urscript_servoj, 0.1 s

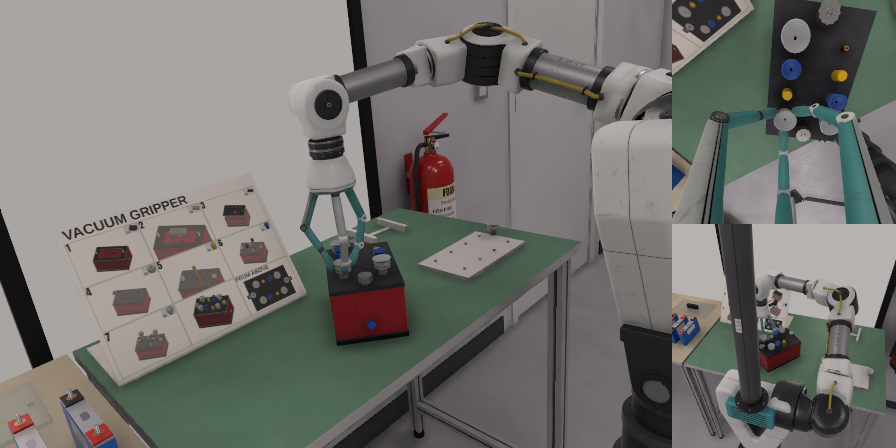R joints 115 0 -104 76 -67 82 42, 489 173 137, 0 0 -100, -88 -48 0, 25, tips 0 -17 199, 17 10 199, -17 9 198. Torso joints 305. Base. Camera -188 721 517, 74 -59 -33, -66 -74 -13
servoj([2.0066, 0.0065, -1.8163, 1.3200, -1.1610, 1.4397, 0.7407])
rq_move(219)
set_thumb([0.000, -0.017, 0.199])
set_index([0.017, 0.010, 0.199])
set_middle([-0.017, 0.009, 0.198])
set_torso([0.305])
set_base([0.000, 0.000, 0.0000])

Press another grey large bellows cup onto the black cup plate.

servoj([1.9976, 0.0054, -1.8218, 1.3237, -1.1680, 1.4306, 0.7441])
rq_move(241)
set_thumb([0.000, 0.004, 0.191])
set_index([-0.010, -0.007, 0.187])
set_middle([0.010, -0.007, 0.187])
set_base([0.000, 0.000, -0.0002])
